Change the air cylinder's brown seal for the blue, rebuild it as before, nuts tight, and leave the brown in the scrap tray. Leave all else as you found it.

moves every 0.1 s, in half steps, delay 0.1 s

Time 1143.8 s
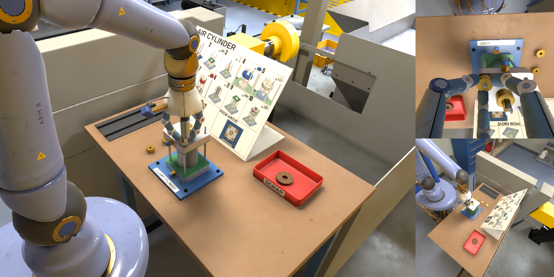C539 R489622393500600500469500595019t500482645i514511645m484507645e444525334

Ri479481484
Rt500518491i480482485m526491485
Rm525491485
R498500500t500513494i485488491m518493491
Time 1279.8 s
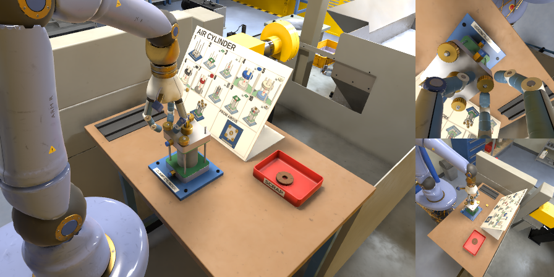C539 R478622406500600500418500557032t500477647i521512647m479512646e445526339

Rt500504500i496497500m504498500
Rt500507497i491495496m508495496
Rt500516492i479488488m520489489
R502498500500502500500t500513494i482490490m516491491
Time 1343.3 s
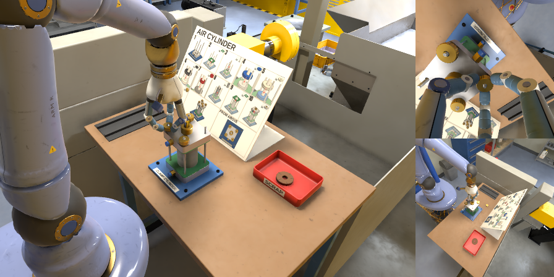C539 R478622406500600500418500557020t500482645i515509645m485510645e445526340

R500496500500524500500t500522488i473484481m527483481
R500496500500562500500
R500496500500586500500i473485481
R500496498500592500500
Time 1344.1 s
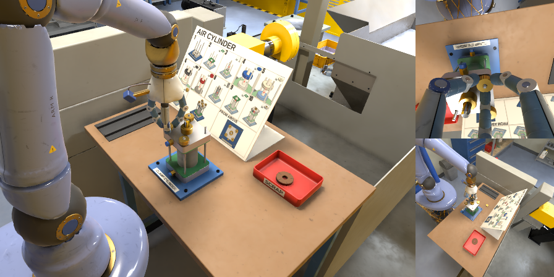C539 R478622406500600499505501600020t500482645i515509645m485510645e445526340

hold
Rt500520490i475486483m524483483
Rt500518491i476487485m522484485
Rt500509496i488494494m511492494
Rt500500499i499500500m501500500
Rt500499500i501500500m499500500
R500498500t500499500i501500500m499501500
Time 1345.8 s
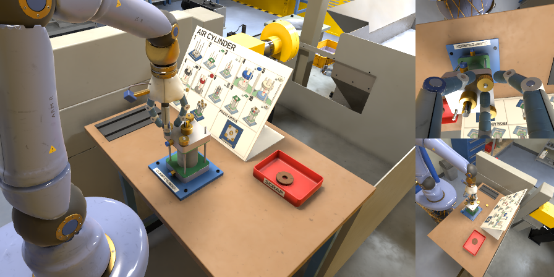C539 R478622406500600500478500597034t500475646i522512646m478513646e445526339

R500498500500406500500
R500500500500410500500
R500500500500436500500
R500500500500472500500
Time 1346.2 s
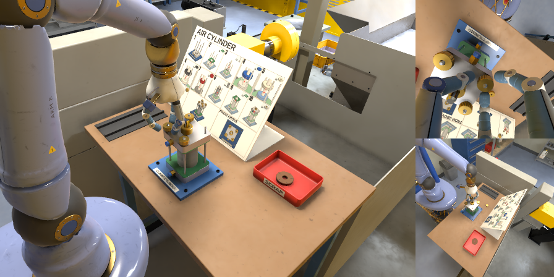C539 R478622406500600500421500562035t500474646i522513646m478513647e445526339

hold
hold
Rt500503500i498499500m503498500
Rt500504500i496498500m505497500
Rt500504500
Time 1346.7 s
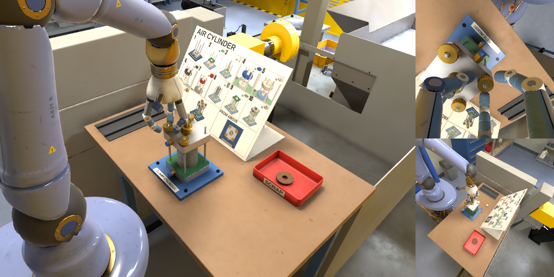C539 R478622406500600500418500557033t500476646i521512646m479512647e445526339

Rt500504500i496498500m504498499
Rt500504499i494496498m507496497
Rt500515493i481489489m521488488
Rt500523486i470483478m531482477
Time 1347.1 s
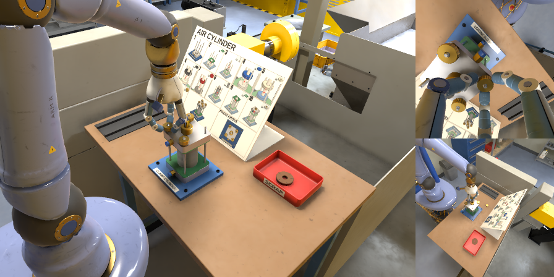C539 R478622406500600500418500557023t500481646i517510646m483509646e445526339

Rt500516492i478488486m524487485
R500498498500508500500t500509495i484492491m517491490
R500498500500542500500t500511495i482491490m520490489
R500498500500576500500t500512494i481491489m521489488
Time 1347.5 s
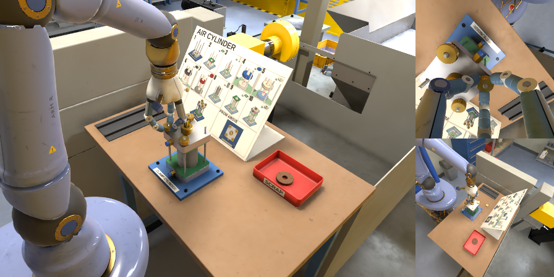C539 R478622406500600500422500562020t500483645i516508645m484508646e445526339

R500498500500590500500t500516491i477489485m524487484
R502498500500594500500t500519490i474487483m527486481
R500496498500592500500t500521488i471486480m529484478
R500496500500580500500m529484479
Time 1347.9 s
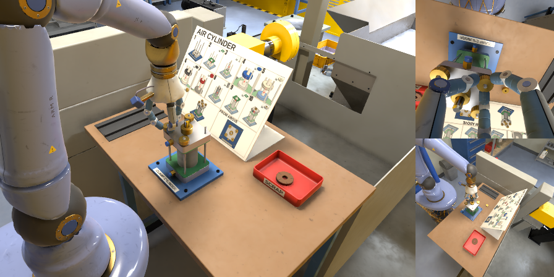C539 R478622406500600500479500598020t500483645i517508645m485508645e445526339

R500496500500548500500
Rt500520489i471487480
Rt500517491i474489484m526486483
Rt500512494i479492489m521489488
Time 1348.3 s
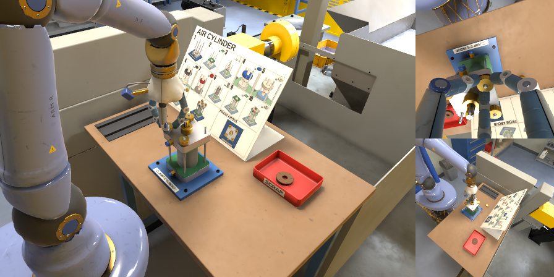C539 R478622406500600499508501600019t500483645i517508645m484508645e445526340

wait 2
Rm521490488
R502494500t500512494i480493489m520490488
hold
Ri479492489
Rt500514492i477491486m523488485
Rt500516492i476489485m524488484
Rt500508497i488495494m512494494
Rt500499500i500500501m500500501
Rt500499500i501501500m499501500
R500496500t500499500i501501500m499501500
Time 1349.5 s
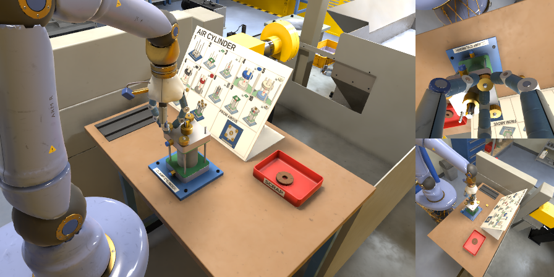C539 R478621406500600500508500600023t500481646i518509647m483509647e445526340

Rt500498499i501501499m498501499
Rt500497499i502502499m497502499
hold
Rt500498500m497502500
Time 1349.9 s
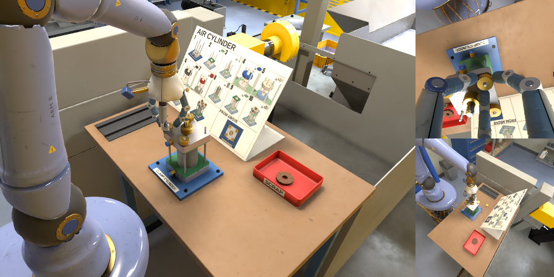C539 R478621406500600500508500600029t500478645i521511646m481511645e445526339

R500500500500476500500t500498502i501501501
R500500500500440500500t500497502i501501501m498502501
R500500500500416500500i501501501
R500500500500406500500
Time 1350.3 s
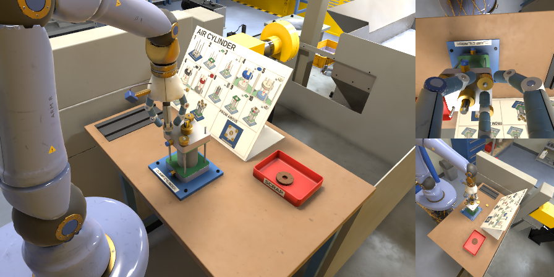C539 R478621406500600500469500595034t500475646i522512646m478513646e445526339

R500500500500406500500t500499500
R500500500500410500500
R500500500500434500500i500501500
R500500500500472500500
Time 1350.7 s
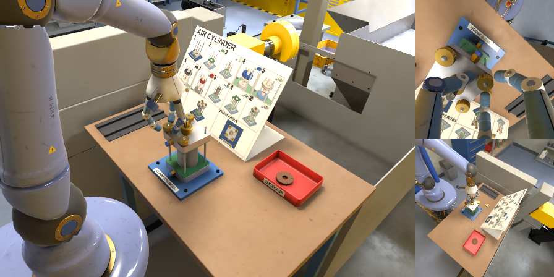C539 R478621406500600500419500559035t500474647i522512647m478513646e445526339

hold
hold
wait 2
R500502500
hold
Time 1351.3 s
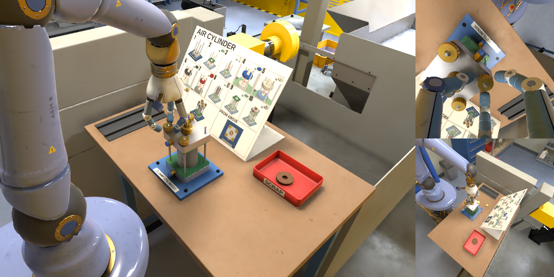C539 R478622406500600500418500557035t500474646i522513647m478513646e445526339

hold
Ri500499500
Rt500505500i496497500m504498500
hold
Rt500505500i496498500m504497500
Rt500504499i494497498m505497498
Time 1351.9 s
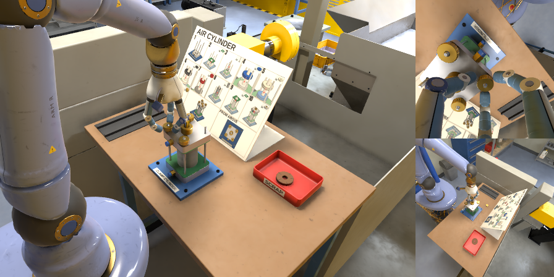C539 R478622406500600500418500557028t500479647i519511647m481511646e445526339

Rt500516493i480488489m519488489
Rt500519491i476486485m523487486
R500500500500524500500t500513494i482489490m517490491
R500500500500560500500t500512494i483490490m515492492
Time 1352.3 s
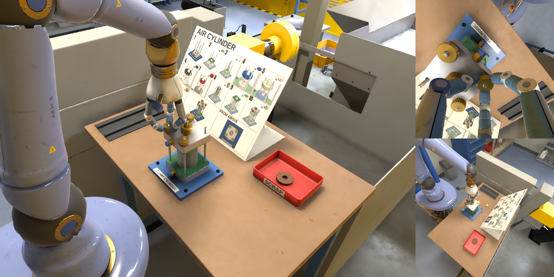C539 R478622406500600500419500559020t500482646i516509646m485509645e445526340

R500500500500586500500t500511494i484491491m513492493
R500500500500594500500
R500500500500594500500t500513494i483490490m514491492
R500500500500590500500t500516492i479488487m518489489
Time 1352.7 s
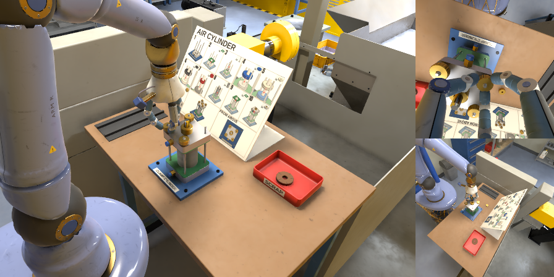C539 R478622406500600500470500595021t500481645i516509646m485509645e445526340

R500500500500564500500t500518490i476486484m521488486
R500498500500530500500t500519490m522488486
Rt500516492i480488488m518490489
Rt500513494i482489490m516491492
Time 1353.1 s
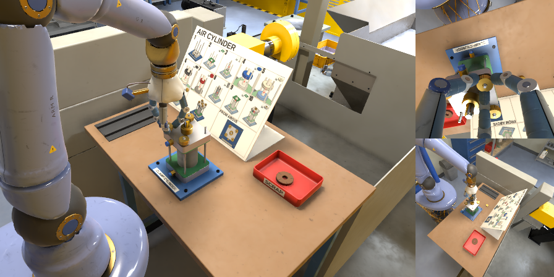C539 R478622406500600499509501600020t500482645i516509645m485508645e445526340

Ri483489490m515492492
Rt500506497i492495496m508496496
Rt500500499i499500500m501500500
Rt500499500i501500500m499500500
R500500500t500499500i501501500m499501500
Rt500499500i501501500m499501500
Rt500497500i502502500m498502500
Rm498501499
Ri502501500m498501500
Rt500498500i502501500m497502500
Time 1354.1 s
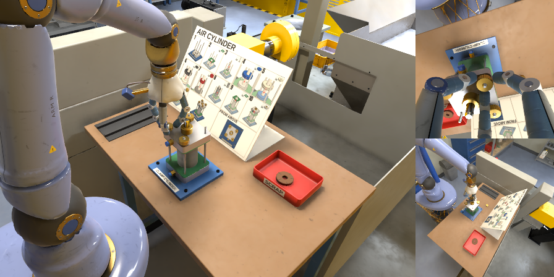C539 R478622406500600500508500600029t500476646i520512646m481511645e445526340

Ri502501500m497502501
R500498500500476500500i502501500
R500498500500438500500t500499501m498501501
R500498498500414500500
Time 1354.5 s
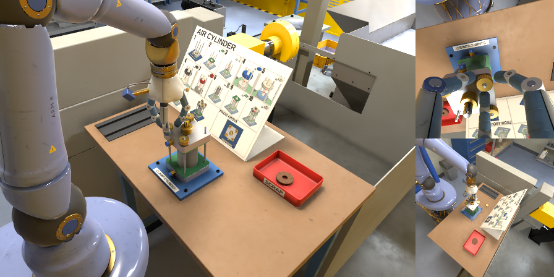C539 R478622406500600500486500599034t500475646i522513646m478512646e445526340

R500498498500406500500
R498500500500406500500
R500500500500410500500
R500500498500436500500
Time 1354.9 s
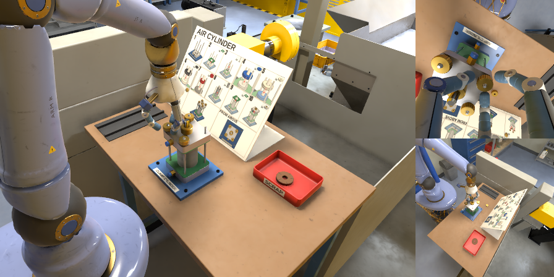C539 R478622406500600500425500566035t500474647i522513646m478513646e445526339

R500500498500472500500
hold
hold
Rt500504500i498498500m503499500
Rt500506500i496498500m504498500
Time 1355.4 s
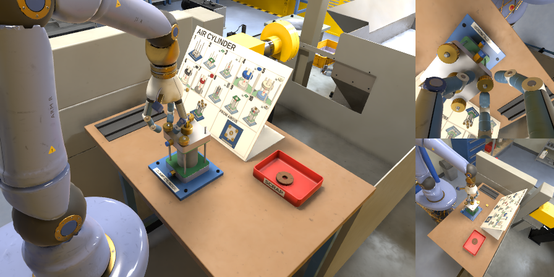C539 R478622406500600500418500557035t500474647i522513646m478513646e445526339

Ri496498500m504498500
Rt500503500i496498500m504498500
Rt500505498i495497498m505497498
Rt500513494i486491492m515491492
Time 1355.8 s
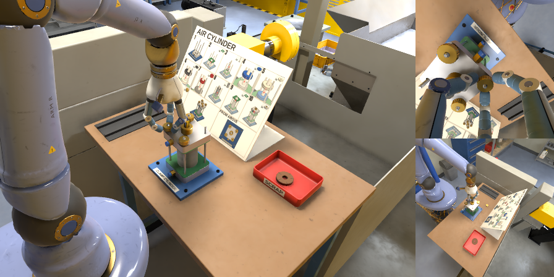C539 R478622406500600500418500557025t500480647i518511646m482511647e445526339

R500500500500508500500t500512495i487492493
R500498500500542500500t500510495i489493494
R502498500500576500500t500510495i488493494m514491493
R502498500500590500500t500511495i486494493m514490492
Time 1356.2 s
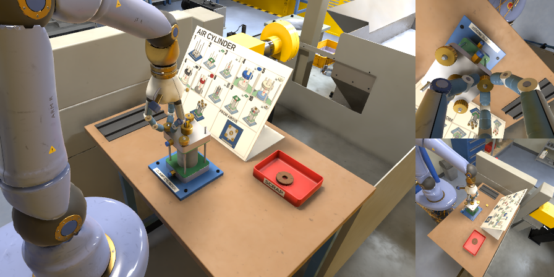C539 R478622406500600500432500573021t500483646i517508645m484511646e445526339

R502498500500594500500t500513493i483493491m516489490
R502500500500592500500t500515493i480492489m518488489
R502498500500580500500m518487489
R502498500500548500500t500516492i478491488m519487488
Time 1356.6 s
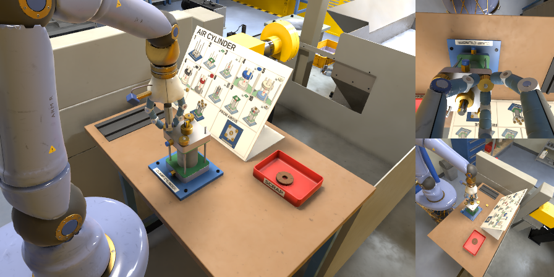C539 R478622406500600499494501600020t500483646i517508645m484510645e445526340

Rt500515492
Ri479492489m518487489
hold
Rt500510495i485495493m512491493
Rt500503499i496498499m504497499
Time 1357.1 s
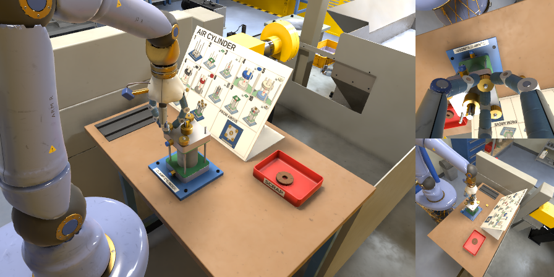C539 R478622406500600499508501600022t500482646i518509646m484511646e445526340

Rt500499500i501500500m500501500
Rt500499500i501501500m499501500
Rt500499499i501501499m498501499
Rt500498499i501501499
R500500500t500497500i502502500m497501500
Rt500497500i502502500m498501500
R500500500500492500500t500497500
R500500500500458500500t500497501i501501501m498501501
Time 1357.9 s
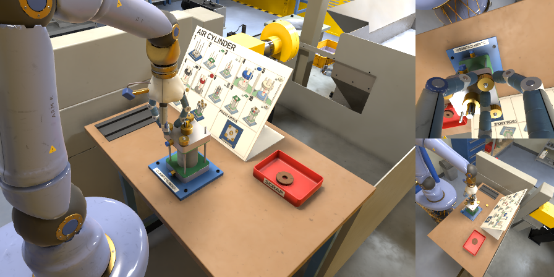C539 R478622406500600499507501600030t500478646i521511645m481512645e445526340

R498500502500424500500i500501501m498500501
R498500502500408500500t500498501i500501501m498500501
R500500502500406500500
R500500500500408500500m499501500
